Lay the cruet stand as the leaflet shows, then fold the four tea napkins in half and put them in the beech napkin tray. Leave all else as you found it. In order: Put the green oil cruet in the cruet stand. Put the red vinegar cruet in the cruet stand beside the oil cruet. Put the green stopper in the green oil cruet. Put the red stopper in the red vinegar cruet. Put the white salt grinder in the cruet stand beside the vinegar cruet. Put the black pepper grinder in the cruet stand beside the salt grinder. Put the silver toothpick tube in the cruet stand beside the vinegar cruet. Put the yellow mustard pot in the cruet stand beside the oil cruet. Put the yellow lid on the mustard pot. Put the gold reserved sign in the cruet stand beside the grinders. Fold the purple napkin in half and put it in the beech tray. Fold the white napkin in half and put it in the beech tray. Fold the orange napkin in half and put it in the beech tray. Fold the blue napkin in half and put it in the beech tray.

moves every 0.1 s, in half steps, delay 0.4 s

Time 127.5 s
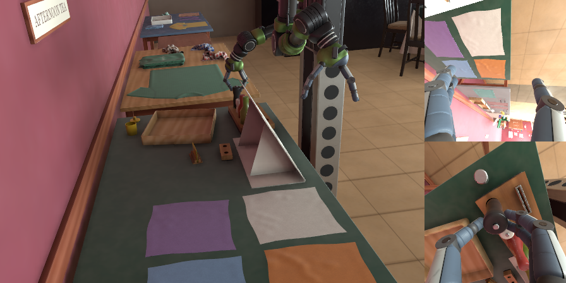C525 R523650723505600499595495471032t500474645i512523646m488523647e615562735 L581599530485589456599509486126t500575645i512426647m488426647e568580636

R499500502
R498502501
R498504501
R498506499
R500506500
R500508500
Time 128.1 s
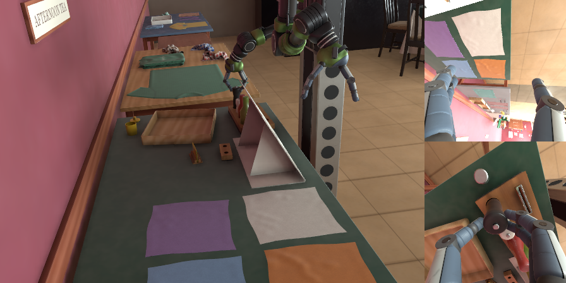C525 R523651723505600499595495470032t500474645i512523646m488523647e615562734 L581599530485589456599509486126t500575645i512426647m488426647e568580636

R500510500
R500512500
R500512500
R500512500
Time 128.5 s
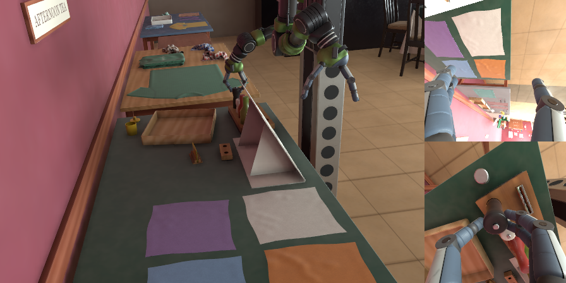C525 R523651723505600499595495470032t500474645i512523646m488523647e615563734 L581599530485589456599509486126t500575645i512426647m488426647e568580636

R499514502
R499514502
R499514502
R500512500
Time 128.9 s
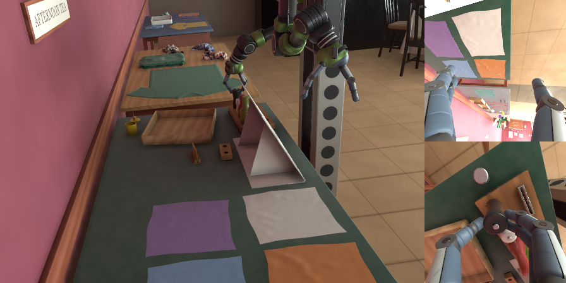C525 R523653723505600499595495470032t500474645i512523646m488523647e614563734 L581599530485589456599509486126t500575645i512426647m488426647e568580636

R500508500
R500506500
hold
hold
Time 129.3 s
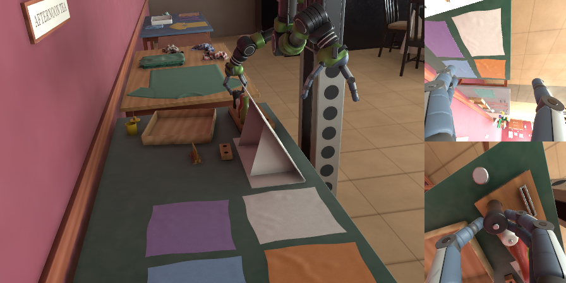C525 R523656723505600499595495470032t500474645i512523646m488523647e613564734 L581599530485589456599509486126t500575645i512426647m488426647e568580636

hold
Rt500508498i500494498m500493498
Rt500501500i500499500m500499500
Rt500498500i500501500m500501500
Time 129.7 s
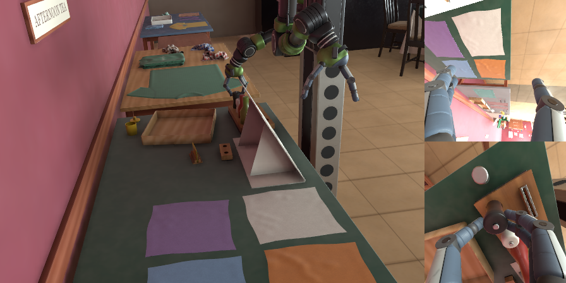C525 R523657723505600499595495470034t500473645i512524646m488524647e613564734 L581599530485589456599509486126t500575645i512426647m488426647e568580636

Rt500497500i500503500m500503500
Rt500497500i500504500m500504500
Rt500492500i500509500m500510500
Rt500494500
R500500500t500495500m500506500
hold
Ri500502501
hold
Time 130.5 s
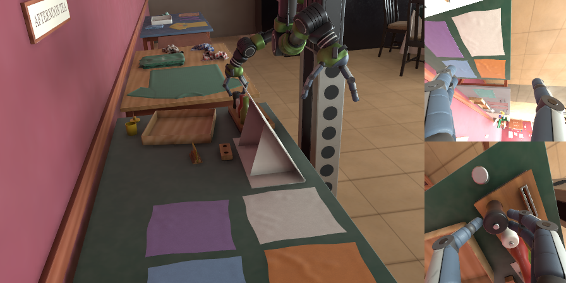C525 R523657723505600499595495470048t500466645i512531646m488532647e613564734 L581599530485589456599509486126t500575645i512426647m488426647e568580636

hold
R500482500t500501500i500499500m500499500
R498462499t500505499i500495499m500496499
R496442501500506500500t500503500i500496500m500496500
R493436502500512500500t500504500i500497500m500496500
R491450503500524500500t500510499i500492499m500492499
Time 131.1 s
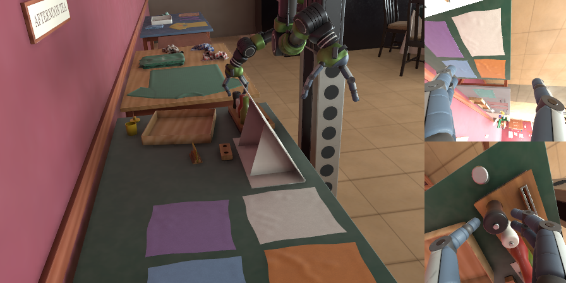C525 R523656723505600499595495470053t500465645i512535647m488534647e613564734 L581599530485589456599509486126t500575645i512426647m488426647e568580636

R488470505500534500500t500502500i500497500m500498500
R486488506501542502500t500499500i500499500m500501500
R485496508501546502500t500496501i500502501
R485500508503546503500i500502500
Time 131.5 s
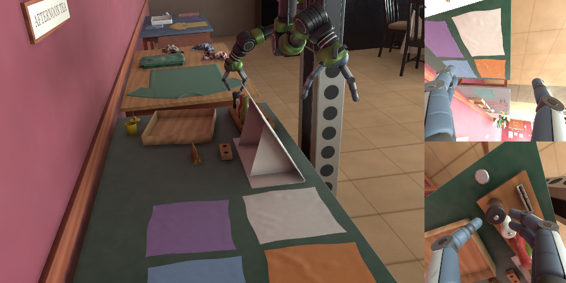C525 R522647723505600499594495465042t500471645i512530647m488529646e615563735 L581599530485589456599509486126t500575645i512426647m488426647e568580636

R485500508501546502500
R485500508502546501500
R488498507502546501500
R488498507502546501500
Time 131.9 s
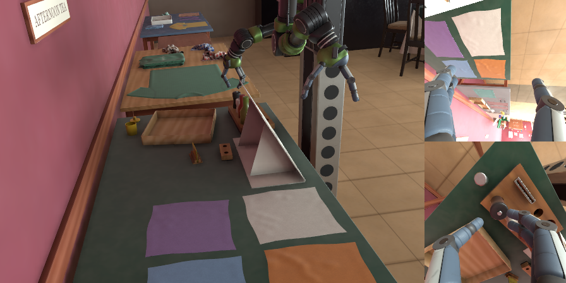C525 R520646724504600498585496447042t500470645i512528647m488529646e613564737 L581599530485589456599509486126t500575645i512426647m488426647e568580636

R488498507503546503500
R488500507501546502500
R488500507501546502500
R487500509502546501500
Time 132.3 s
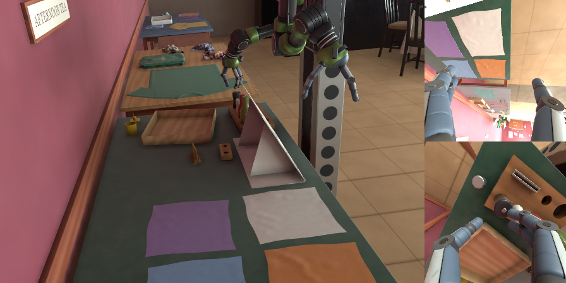C525 R517646725502600498566497425043t500469645i512529646m488530646e607567738 L581599530485589456599509486126t500575645i512426647m488426647e568580636

R487500509502548501500
R490502512502548501500
R494504515502548501500
R501508519502546501500
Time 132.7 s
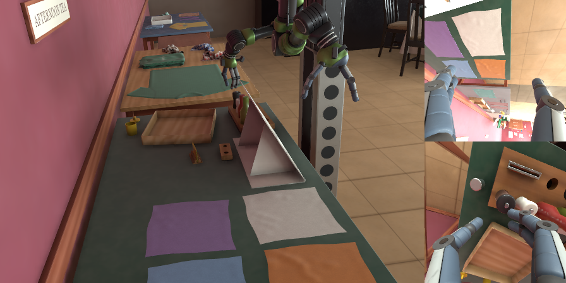C525 R515646726500600499545499411043t500469645i512529646m488530646e603570737 L581599530485589456599509486126t500575645i512426647m488426647e568580636

R502510521500546500500
R505512524500546500500
R505512524500546500500
R505512526501546498500
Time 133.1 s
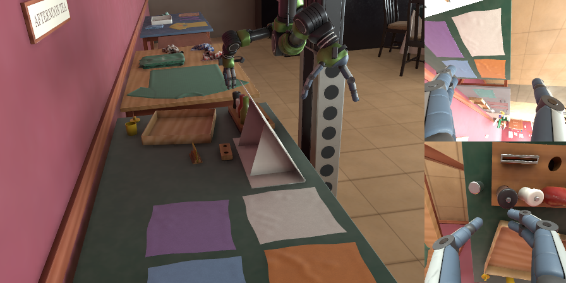C525 R514646729500600499520500402043t500469645i512529646m488530646e599573734 L581599530485589456599509486126t500575645i512426647m488426647e568580636

R505512526501546498500
R505512526501546498500
R505514524500546500500
R503512524500548500500
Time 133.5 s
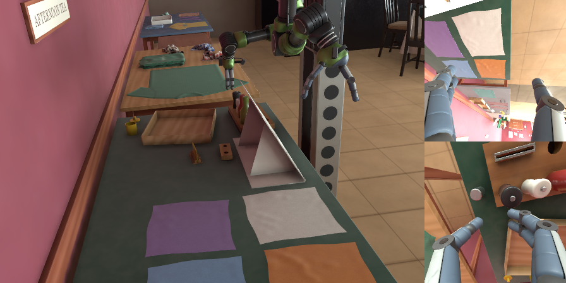C525 R515648732499600499498499400043t500469645i512529646m488530646e598574730 L581599530485589456599509486126t500575645i512426647m488426647e568580636

R505512524500548500500
R507514525500546500500
R510516524502546501500
R517522520500546500500
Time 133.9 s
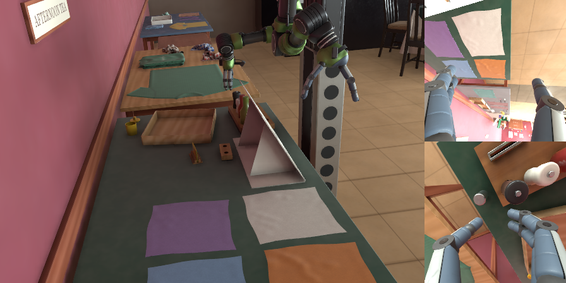C525 R515650736500600499473499404043t500469645i512529646m488530646e595575725 L581599530485589456599509486126t500575645i512426647m488426647e568580636

R527528516501546498500
R533534514501546498500
R538538511500546500500
R535534508500540500500
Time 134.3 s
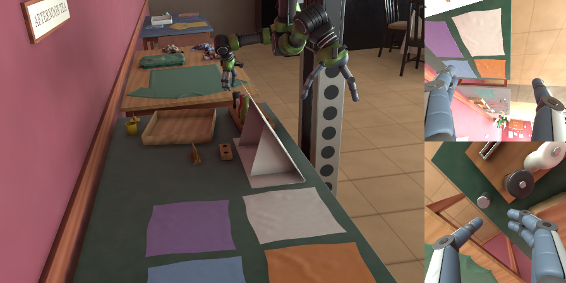C525 R517653740499600500446499416043t500469645i512529646m488530646e591577720 L581599530485589456599509486126t500575645i512426647m488426647e568580636

R530528505500532500500
R518518503
hold
hold
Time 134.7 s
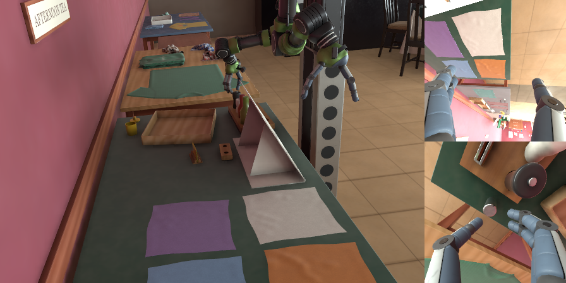C525 R522659742499600500427499432043t500469645i512529646m488530646e591577717 L581599530485589456599509486126t500575645i512426647m488426647e568580636

R502500501500502500500
hold
hold
R500512500t500502500i500499500m500499500
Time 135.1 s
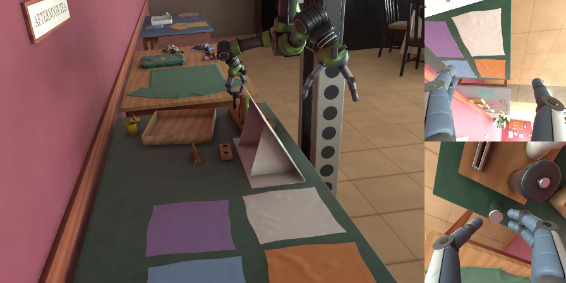C525 R524661742500600500422500438043t500469645i512529646m488530646e591577716 L581599530485589456599509486126t500575645i512426647m488426647e568580636

R499524502t500508498i500495499m500495499
R499532502t500503500i500498500m500498500
R498532501t500508498i500493499m500493499
R499526502501500498500t500497501i500501501m500501501
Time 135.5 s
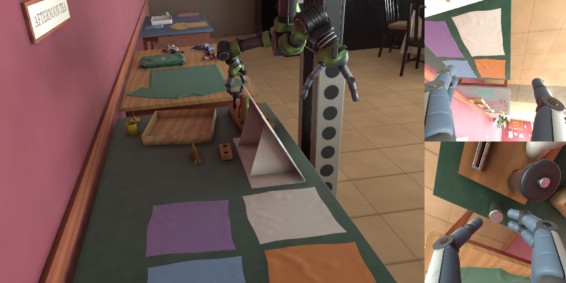C525 R524661742500600500421500439043t500470645i512529646m488530646e591577716 L581599530485589456599509486126t500575645i512426647m488426647e568580636

R499520502
R500514500
Rm500501500
R500502500
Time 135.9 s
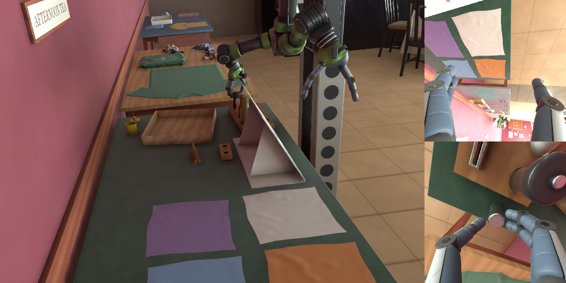C525 R524666742500600500421500439032t500476644i512525646m488525646e589577716 L581599530485589456599509486126t500575645i512426647m488426647e568580636

hold
hold
hold
Rt500505500i500494500m500495500
